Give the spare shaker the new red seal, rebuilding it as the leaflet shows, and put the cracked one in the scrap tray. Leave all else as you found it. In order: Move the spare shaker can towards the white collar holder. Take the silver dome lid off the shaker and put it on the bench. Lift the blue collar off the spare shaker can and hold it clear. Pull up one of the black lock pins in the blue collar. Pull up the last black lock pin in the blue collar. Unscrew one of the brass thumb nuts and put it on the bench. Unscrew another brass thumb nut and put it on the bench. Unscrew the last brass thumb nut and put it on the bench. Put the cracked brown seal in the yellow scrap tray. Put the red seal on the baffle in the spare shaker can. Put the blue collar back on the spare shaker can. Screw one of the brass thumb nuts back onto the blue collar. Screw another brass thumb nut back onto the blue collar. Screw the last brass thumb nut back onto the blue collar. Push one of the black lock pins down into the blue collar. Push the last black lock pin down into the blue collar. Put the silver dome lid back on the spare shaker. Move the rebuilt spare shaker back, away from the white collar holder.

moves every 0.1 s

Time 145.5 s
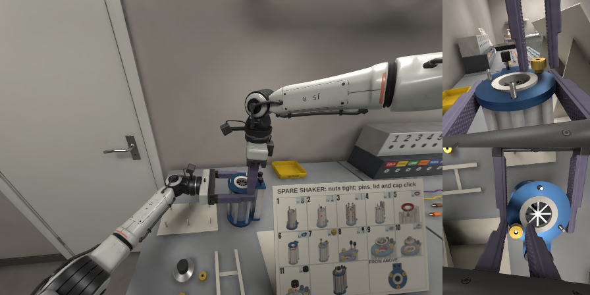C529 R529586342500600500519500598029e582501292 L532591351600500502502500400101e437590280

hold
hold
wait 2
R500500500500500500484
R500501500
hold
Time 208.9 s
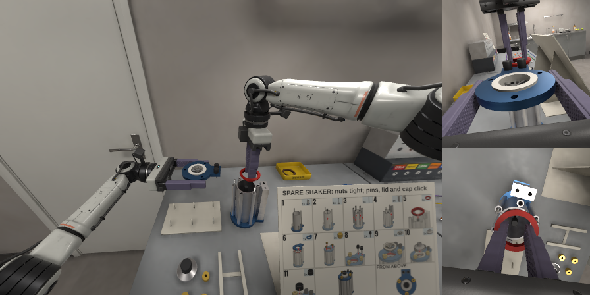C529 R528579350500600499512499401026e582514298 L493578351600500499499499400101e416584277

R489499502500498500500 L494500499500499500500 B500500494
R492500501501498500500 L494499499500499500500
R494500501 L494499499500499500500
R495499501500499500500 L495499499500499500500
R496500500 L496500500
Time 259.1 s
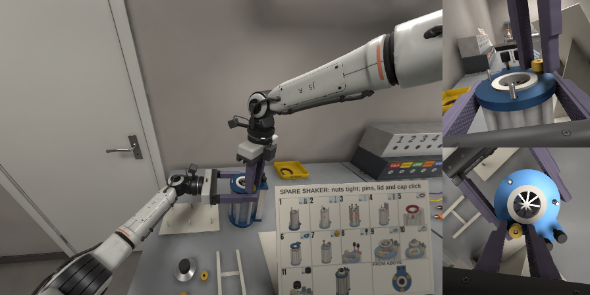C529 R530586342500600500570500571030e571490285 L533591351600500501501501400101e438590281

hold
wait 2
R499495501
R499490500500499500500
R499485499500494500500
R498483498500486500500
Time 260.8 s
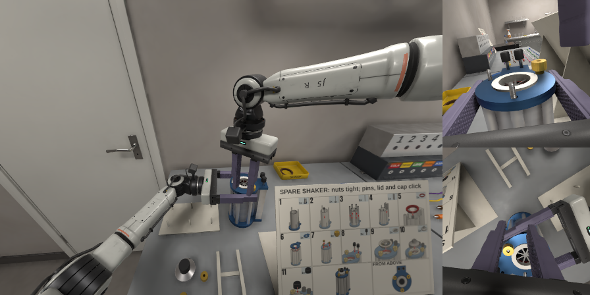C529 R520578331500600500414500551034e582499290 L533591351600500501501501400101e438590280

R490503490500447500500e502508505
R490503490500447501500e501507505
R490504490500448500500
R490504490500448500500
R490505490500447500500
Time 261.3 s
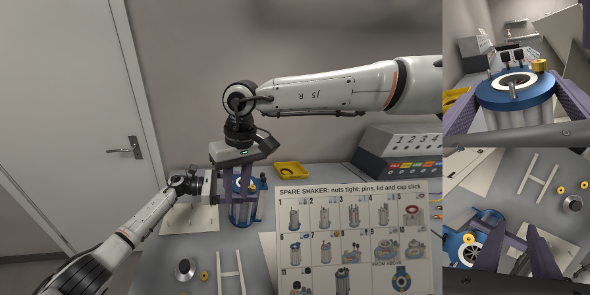C529 R515580325500600500412500453034e582504293 L533591351600500501501501400101e438590280

R491505490500447500500
R491505490499448500500
R490506490499448500500e496509505
R490506490500447500500e496508504
R490506490500447500500e497510505
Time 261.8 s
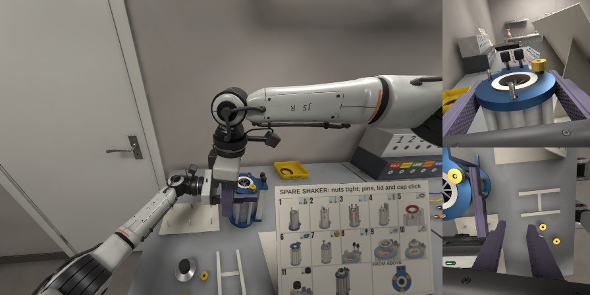C529 R509582319500600500494500400034e581510297 L533591351600500501501501400101e438590280

R491507490500448500500e496512506
R491507491500448500500e496511505
R491507491499447500500e495511505
R491507491499447500500
R491508490500448500500
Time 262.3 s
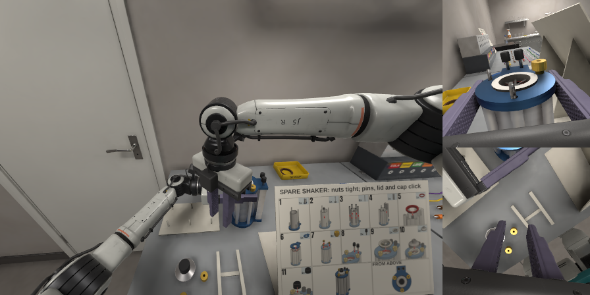C529 R504586314500600500582500443034e578516300 L533591351600500501501501400101e438590280

R491508490500448500500
R490509490500447500500
R488511489500447500500e491510504
R486515486500448500500e489510504
R484519483500451500500e486512504
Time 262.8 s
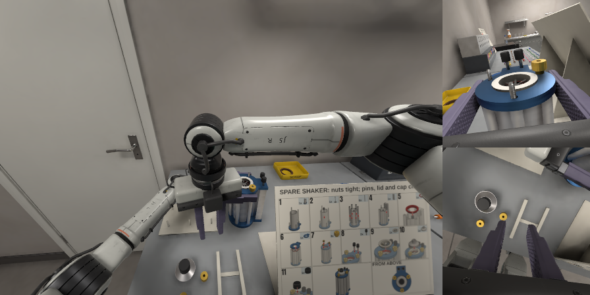C529 R498592307500600500592500539034e573523302 L533591351600500501501501400101e438590280

R481524480500461500500
R477530476500472500500
R474536474500484500500
R474541473500494501500
R479540477
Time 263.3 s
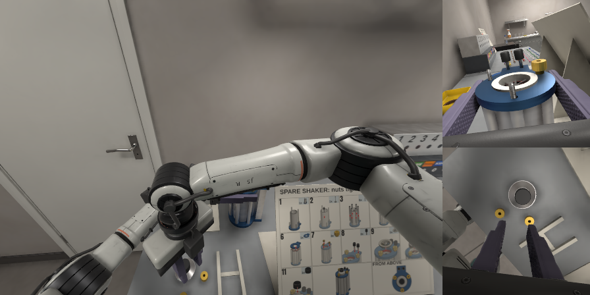C529 R486610294500600500564500576034e559533304 L534591351600500501501501400101e438590280

R484536483
R491526491
R496516496
R499507499500500500500
hold
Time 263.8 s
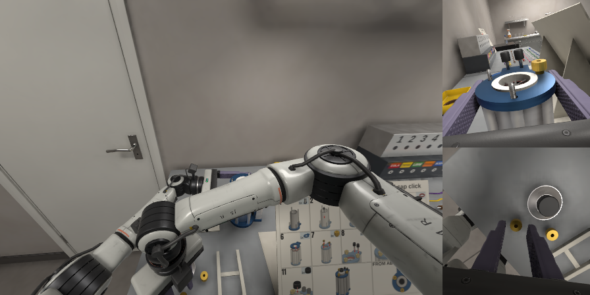C529 R481623289500600500565500576034e553539303 L533591351600500501501501400101e438590280

R500500500
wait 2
R501502500
R501505500
R501510500
R500515500
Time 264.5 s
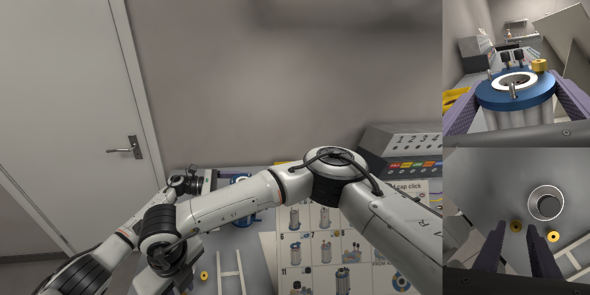C529 R481625289500600500565500576034e553541303 L533591351600500501501501400101e438590280

R500515500
R500513500
hold
R500502501
hold
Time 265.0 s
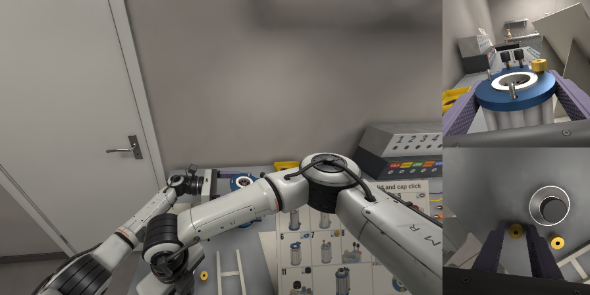C529 R481630289500600500565500576034e552544303 L533591351600500501501501400101e438590280

R500500500500500500479
hold
hold
hold
hold
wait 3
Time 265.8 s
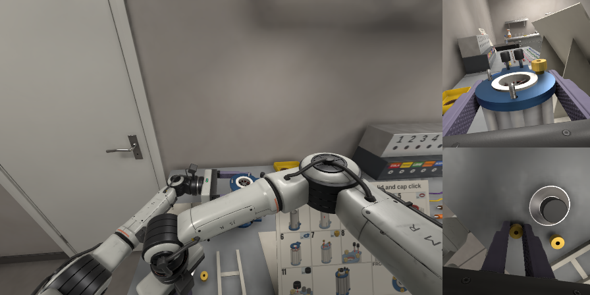C529 R481630289500600500565500576020e552544303 L533591351600500501501501400101e438590280

R501495501500500500490
R503489502
R509478505500502500500
R516468508500504500500
R526461514500505500500
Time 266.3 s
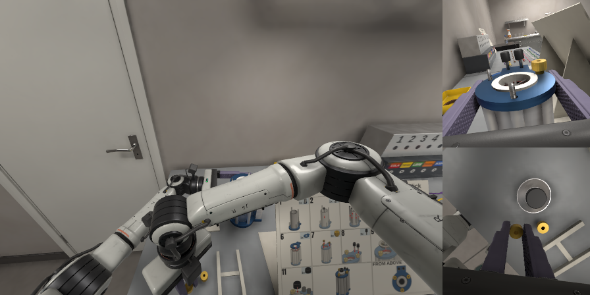C529 R487619292499600500568500574020e558538304 L533591351600500501501501400101e438590280

R532458519499507499500
R534456523499508499500
R533456527500507499500
R531458531500507499500
R529460535500508499500
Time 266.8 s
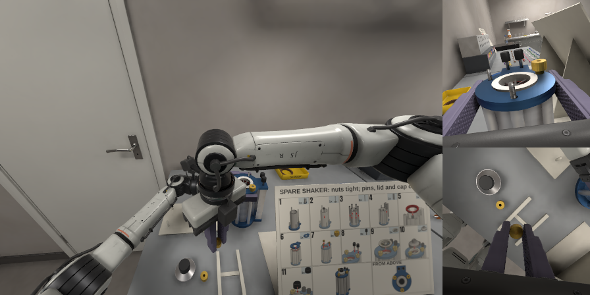C529 R504595307500600500577500563020e578526302 L533591351600500501501501400101e438590280

R526462540500508499500e519481492
R523465544500508500500
R519470549500508500500
R515475553500507499500
R508483555501507499500
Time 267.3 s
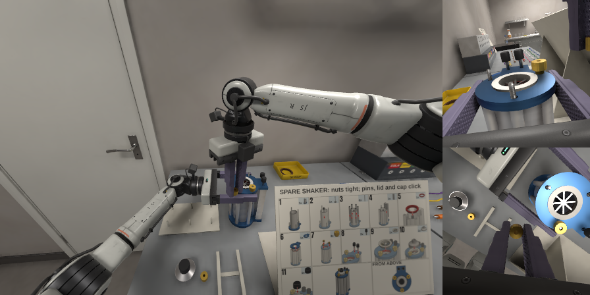C529 R515578333500600499586501551020e582520300 L533591351600500501501501400101e438590280

R503491554502507500500
R500502544501506499500
R498510531501504499500
R498512517
R499510506
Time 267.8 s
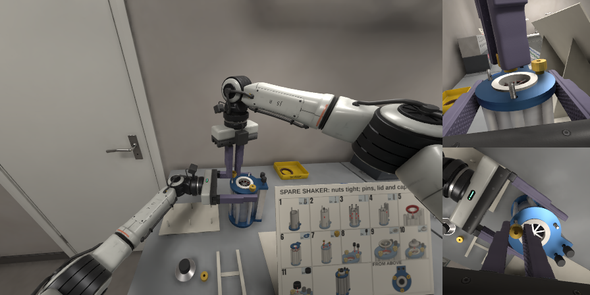C529 R515580351500600499590500545020e571522302 L533591351600500501501501400101e438590280

R499506501
hold
hold
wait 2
R499500501
R498501501
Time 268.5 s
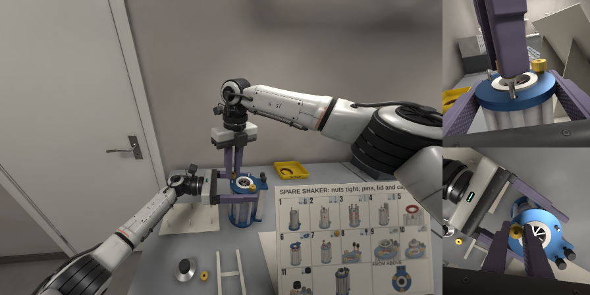C529 R514581351500600500589500545020e571523302 L533591351600500501501501400101e438590280

R499504501
R500505500
R500505500
R500506501
R500506501
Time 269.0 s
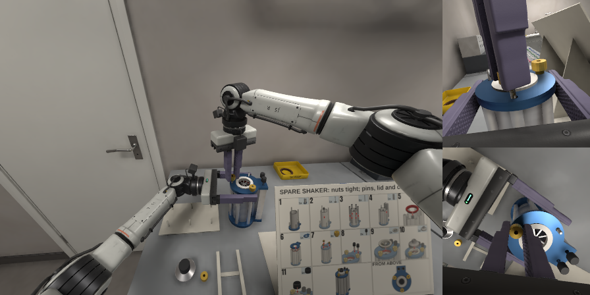C529 R514584351500600500589500545020e571524303 L533591351600500501501501400101e438590280

R500505500
R500505500
R500505500
hold
hold
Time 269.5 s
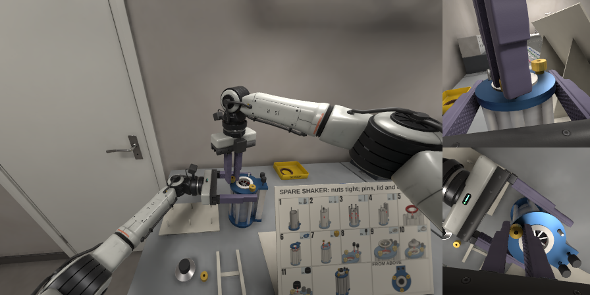C529 R514585351500600500589500545020e571525303 L533591351600500501501501400101e438590280

R500501500500524500500
R500501500500547500500
R500501500500553500500e500494499
R499502500500554500500
R499502500500554500500
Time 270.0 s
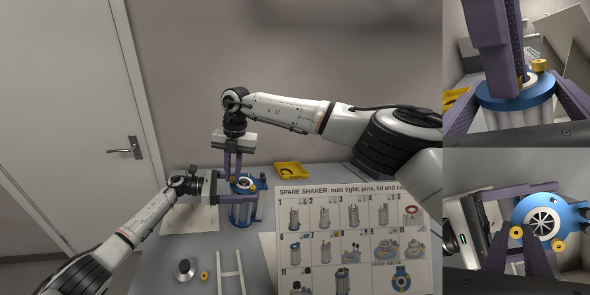C529 R514585351500600500591500460020e571523302 L533591351600500501501501400101e438590280

R499502500500554500500
R499502500500554500500
R499502501500554500500
R499502501500554500500
R499502501500554500500
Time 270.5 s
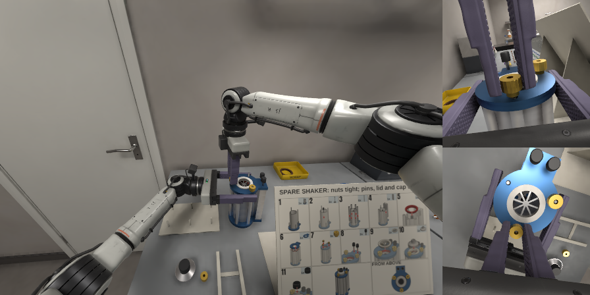C529 R515585351500600500511500401020e571522302 L533591351600500501501501400101e438590281

R499502501500554500500e498493498
R499502501500554500500
R499502501500554500500
R499502501500554500500
R499502501500554500500
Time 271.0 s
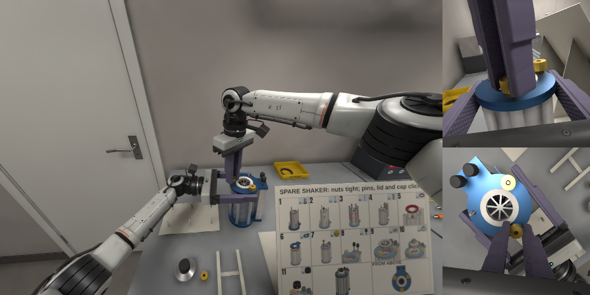C529 R515585351500600500420500440020e571518301 L533591351600500501501501400101e438590281

R499502502500554500500
R499502502500554500500
R499502502500555500500
R499502502500555500500e496492498
R499502502500554500500
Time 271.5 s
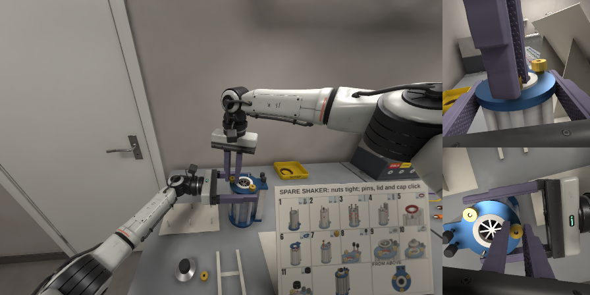C529 R514585351500600500408500540020e570515300 L533591351600500501501501400101e438590281

R500502502500554500500
R500502502500554500500
R500502501500554500500
R500502501500554500500
R500502501500554500500
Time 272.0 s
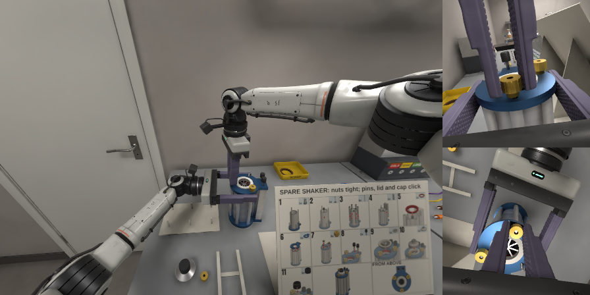C529 R514585351500600500488500599020e569512299 L533591351600500501501501400101e438590280

R500502501500552500500
R500502501500540500500
R500502501500527500500
R500502501500521500500
R500502501500520500500e496496498
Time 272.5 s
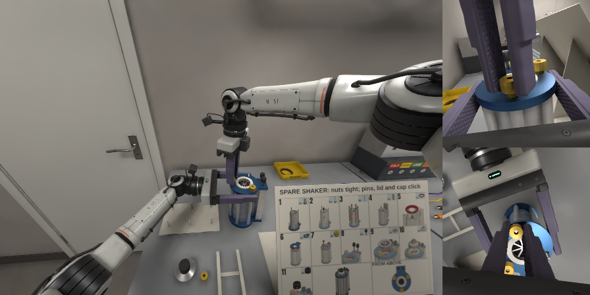C529 R514585351500600500549500587020e567510298 L533591351600500501501501400101e438590280

R499503500500519500514e487485493
R500502500500514500509e485483492
hold
hold
hold
hold
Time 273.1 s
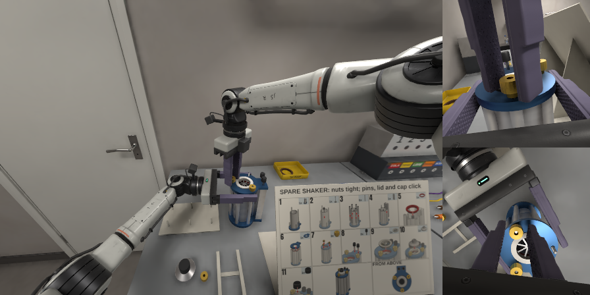C529 R514586351500600500563500578034e563504295 L533591351600500501501501400101e438590280

hold
R500500501500500500505
R500500501500499500500
R500500500500483500500
R500500500500461500500
